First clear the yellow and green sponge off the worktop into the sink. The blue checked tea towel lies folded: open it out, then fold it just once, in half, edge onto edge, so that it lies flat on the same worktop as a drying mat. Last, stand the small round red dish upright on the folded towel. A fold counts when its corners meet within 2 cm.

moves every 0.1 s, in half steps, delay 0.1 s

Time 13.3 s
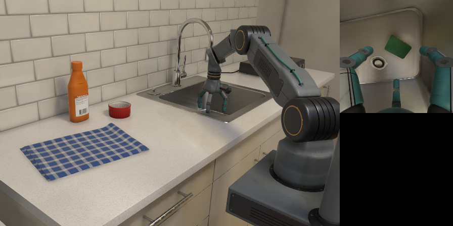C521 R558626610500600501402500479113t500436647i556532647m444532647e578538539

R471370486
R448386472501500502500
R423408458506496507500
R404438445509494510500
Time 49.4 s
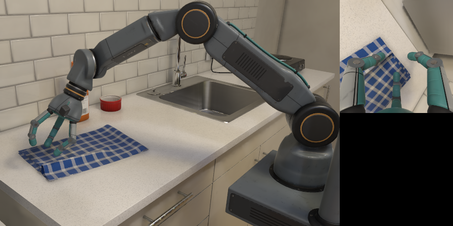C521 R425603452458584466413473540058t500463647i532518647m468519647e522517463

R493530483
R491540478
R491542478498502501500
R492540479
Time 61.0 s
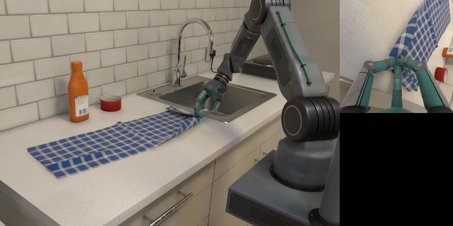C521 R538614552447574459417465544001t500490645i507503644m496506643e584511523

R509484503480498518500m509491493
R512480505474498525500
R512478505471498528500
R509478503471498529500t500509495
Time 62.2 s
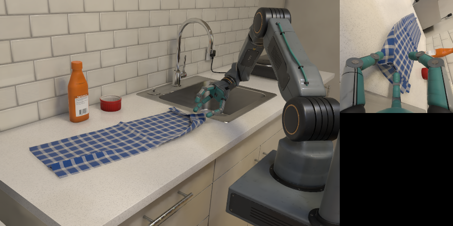C521 R540607552432547443426458553065t500459647i535520647m465520647e590522533

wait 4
R502494501
R513480515
R521466529502500499500
R519456536507500494500
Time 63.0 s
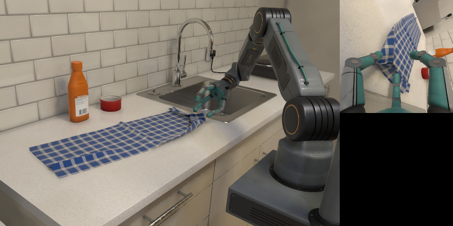C521 R541607553432547443426458553068t500458647i537521646m464521647e591522533

R510454533513500488500
R497456526523502479500
R487460520530502474500
R482460516533502471500
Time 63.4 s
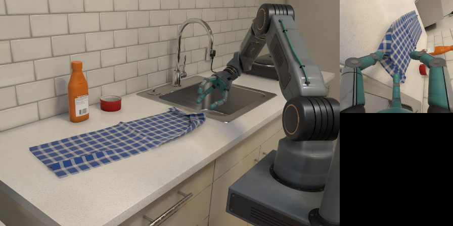C521 R543600559436554446424459550068t500458647i537521646m464521647e591518530

R479462515533502469500
R477462515533504469500
R477462515533504469500
R475462516535504469500
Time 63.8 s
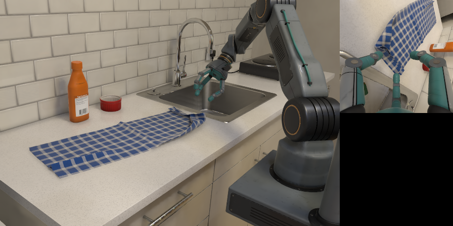C521 R540594563446574459418465544068t500458647i537521646m464521647e587508521

R477462515535502469500
R475462514535502469500
R477466513531504472500
R484476509521502481500
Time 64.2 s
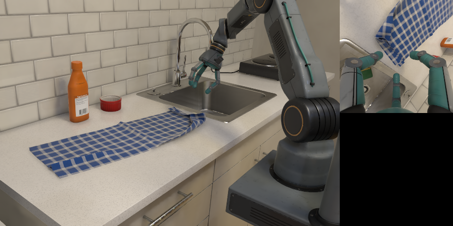C521 R537588566461589476412472539068t500458647i537521646m464521647e582500512

R493486504512502490500
hold
hold
hold
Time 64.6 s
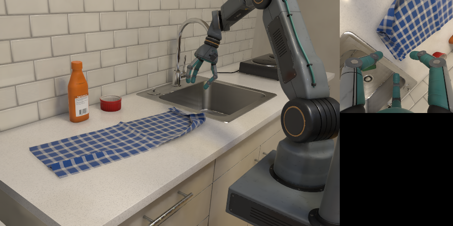C521 R535585567469594485411476538068t500458647i537521646m464521647e580498508

hold
hold
R499500498
hold
hold
R499500498
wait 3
R481510508511488497500t500505500i496498500m504497500
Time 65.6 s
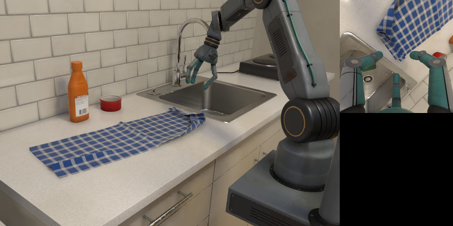C521 R534586567469594485411476538068t500458647i537521646m464521647e580498508

R465522517521478492500
R449532524528468489500t500505500i496498500m504498500
R447536524530466489500t500503499i496498499m504498499
R447536526533466490500t500507498i491495498m509495498
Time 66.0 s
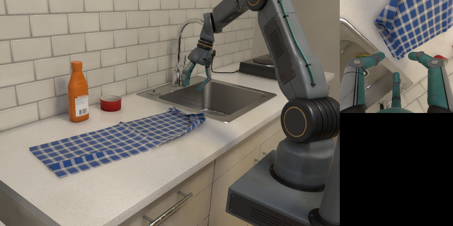C521 R529590570475596492406477523059t500463647i533519647m468519647e576499508

R447536524533466490500t500501500i499499500m501500500
R447534524533466490500t500498501m498501501
R447536524533466490500
R449538524533468490500
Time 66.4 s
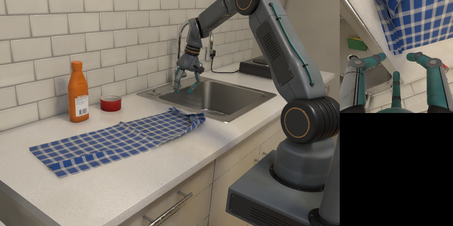C521 R520596575481598506402481500054t500464647i530517646m470517646e569503509

R453544524531470491500
R459558525521478494500
R466568527
R479554521
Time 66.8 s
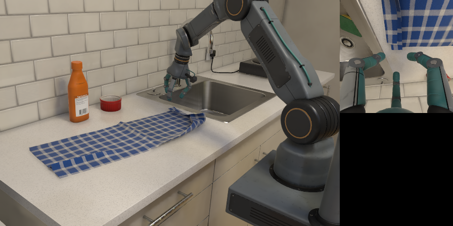C521 R511607581484597518403488480056t500463647i531518646m469518647e560509511

R491530511
hold
hold
hold
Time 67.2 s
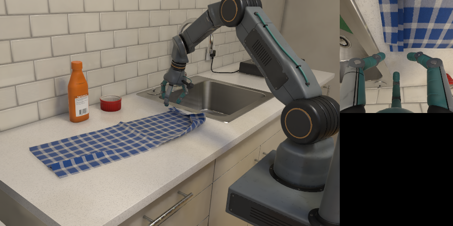C521 R510611582484597518403488480056t500463647i531518646m469518647e559512513

hold
hold
R502496499
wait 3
R502518499
R503536497499502498500
R503546497
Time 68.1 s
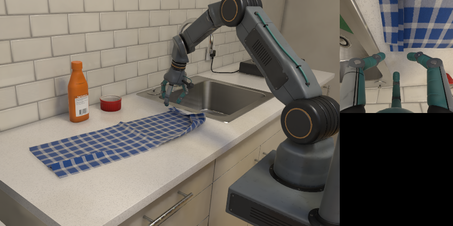C521 R510612582484597519403488480056t500463647i531518646m469518647e559513514

R503538497
R501524498
hold
hold
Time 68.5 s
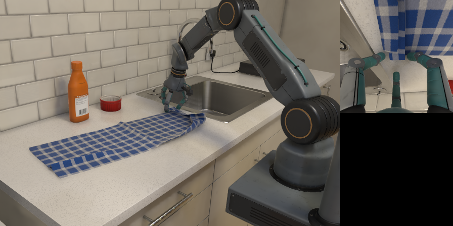C521 R510618582485597518402489481056t500464647i531518646m469518647e558515515

Ri501501501
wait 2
R501504498t500503499i498499500m503498499
R501502496t500507499i493496499m508495498
Rt500511497i488493496m513493496
R498502494t500510498i489493497m512493497
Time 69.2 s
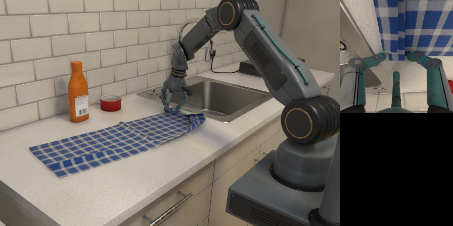C521 R510618581485597518402489481050t500466646i528517646m472516646e558515515

R498500494t500510497i488492496m512493496
Rt500509497i489493496m511494496
R500496494t500508498m509495497
R500498494t500506499i494497498
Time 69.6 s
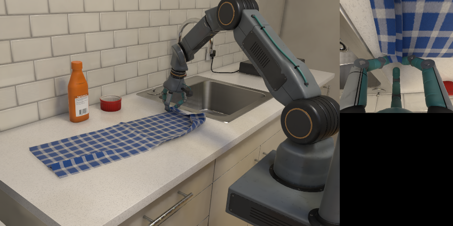C521 R510618581485597518402489481019t500479643i514508642m486508641e557515515

R500498494t500504500i497498500m503498500
R498500494t500504500i497498500m503498500
R498498494i498499501
R498498494t500503500i497498500m503499500
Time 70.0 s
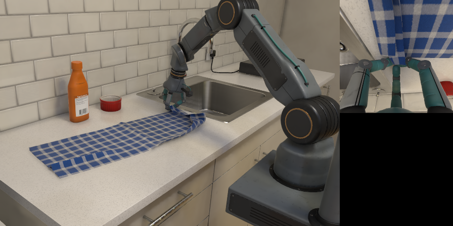C521 R510618580485597518402489481006t500486642i509505640m492505640e557514514

R500498494
R500498494t500503500i497498499m503499499
R500498494t500503500i496498499m504498499
R500498494t500504499i495498498m505497498
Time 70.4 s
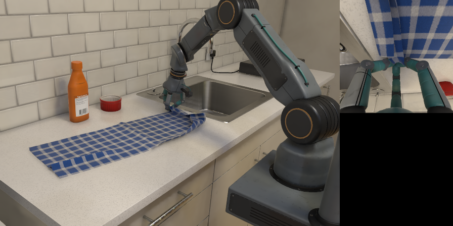C521 R509618579485597518402489481001t500489642i507503641m494503641e557514514

R500498494t500504499i494497498m506497498
R500498494t500505498i493496497m507497497
R500496494
R500496494t500506498i492496496m507497496
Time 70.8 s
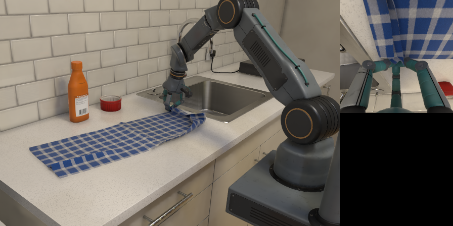C521 R509618578485597518402488481000t500490643i507503642m494503642e557513513

R500498494
R500498494m507496496
R500498494t500507497i491495495m508496496
R500498494
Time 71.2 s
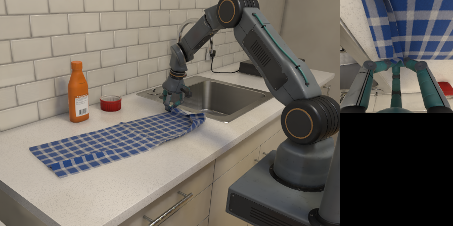C521 R509618577485597518402489481000t500491643i507504643m495503642e557513513

hold
R499498496t500506497i491496495m509495495
hold
hold
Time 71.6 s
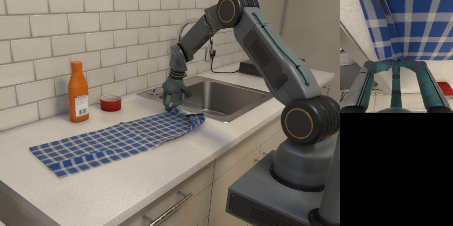C521 R509618576485597518402489481000t500492643i506502642m494503643e557512512

Rt500507497
hold
Rm510495495
Ri490495494m510495494
Rt500507496
Rt500508496
hold
Rm510495494
R496490493
R484476482
R471462471
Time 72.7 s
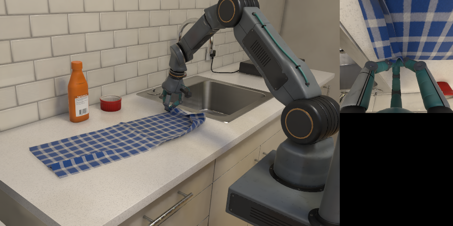C521 R508617576485597518402488481000t500492644i506502643m495503643e557512512

R464454465i489495494
R468460470m511494494
R482474480
Rt500500502i501501503m499501503
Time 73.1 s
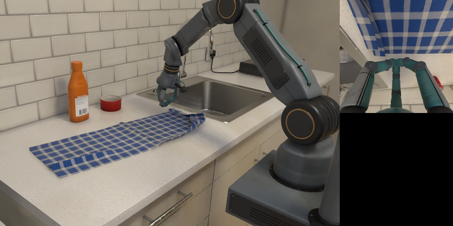C521 R502610570485597519402489481000t500492644i506503643m495503644e555509507

Ri500501503m500501503
Rt500502501m501500502
Rt500505500i496499500m503498500
Rt500504499i496498498m504498498
Rt500505497i493496496m507496496
Rt500504498i495497497m505497497
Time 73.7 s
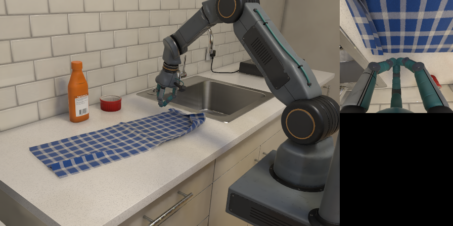C521 R502610570485597518402489481000t500492647i507504647m494504647e555509507

Rt500494500i504503500m496502500
Rt500481501i519511501m480511501
Rt500471500i524514500m474515500
Rt500478500i524514500m475514500
Rt500484499
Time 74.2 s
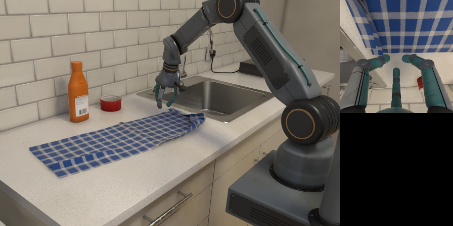C521 R502610570485597518402489481049t500466648i528516647m472516647e555509507

hold
hold
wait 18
R503500503503500503500
R508510512509498510500
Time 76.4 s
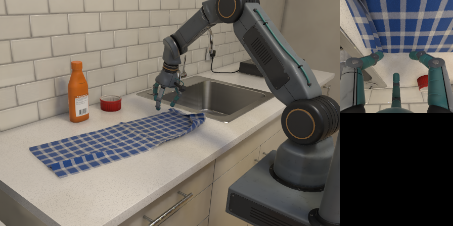C521 R502610570485597518402489481066t500459647i535520647m465520647e555509507

R513520523517498516500
R516526526520500519500
R513528523520500517500
R509526516512500513500
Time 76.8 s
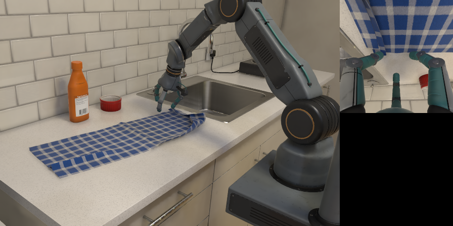C521 R504614574477593527404482479066t500459647i535520647m464520647e557508508

R507524508
hold
hold
R499508498500500500500
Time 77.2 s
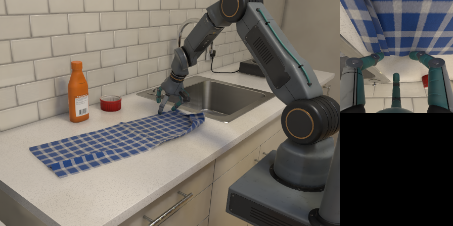C521 R505616576473591531405479478064t500461646i535521647m464520647e558508509

Rt500497501
Ri501499500
Rt500499501i500498500m502499500
Rt500502500i497497499m504498499
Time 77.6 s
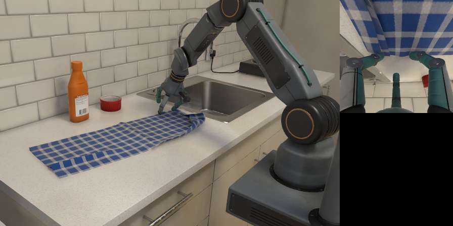C521 R505616576473591531405480478064t500461646i535521647m465520647e558508508

R499508498t500506499i492494498m509495498
R501510498t500511498i486491497m514492496
R501508496t500513497i484490495m516491495
Rt500511498i486492496m514492496
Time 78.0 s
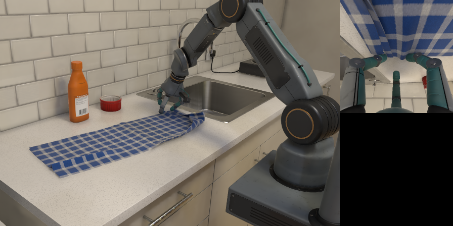C521 R505617576473591531405480478037t500472644i523513644m478513643e558509509

R501504496i492495498m507496498
R503502497t500502501i498499501m501499501
R503500497i502501503m498501503
R503500497t500498502i503502502m497502502
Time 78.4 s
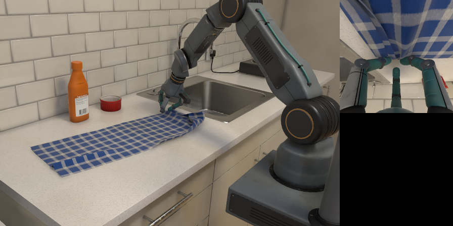C521 R505618575473591531405479478022t500479643i516509642m484509642e558509509

Rt500496503i505502503m496503503
R503502497t500494503i506503503m494504503
R503502497t500495503i504502503m496502503
R503502495t500498502i500500501m501499500
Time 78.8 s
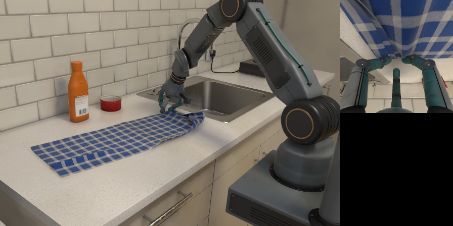C521 R505618575473591531405479478030t500479644i519512645m479512646e558508508

R503500495t500501500i495496498m508496497
Rt500506498i489493495m513492494
R503498497t500508497i488492494m514492494
Rt500508497i489494495m511494495
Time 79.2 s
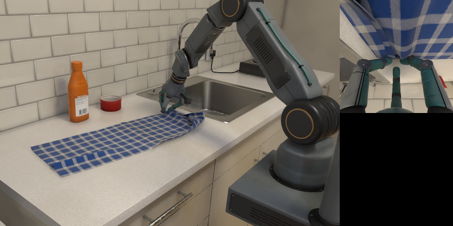C521 R506618574473591531405479478015t500483643i513507643m487507643e558508508

R503494497t500506498i493496497m507496497
Rt500503500i497498500m503498500
Rt500490505i512507506m488507506
hold
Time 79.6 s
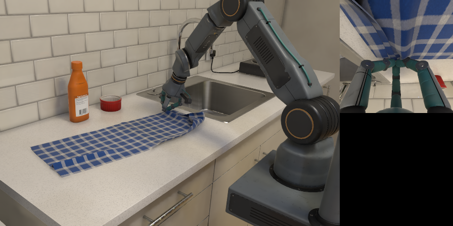C521 R506617574473591531405479478005t500487643i508504642m492504642e558507508

Ri510506505
Ri505503502m496503502
Rt500498501i503502502
Rt500496501i504503501m498501500
R499488498t500483501i516509501m488507500
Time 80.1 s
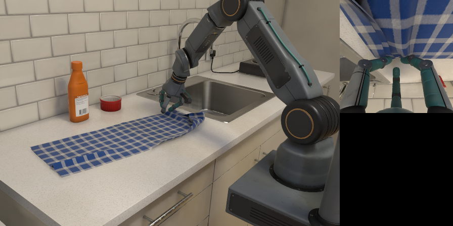C521 R506617574473591531405479478025t500480646i517510646m482510646e558507508

R497472497t500473500i524514499m483510500
R487466491t500473499i517510499
R476470484t500488499i507504499
R468480478t500502500i499499500
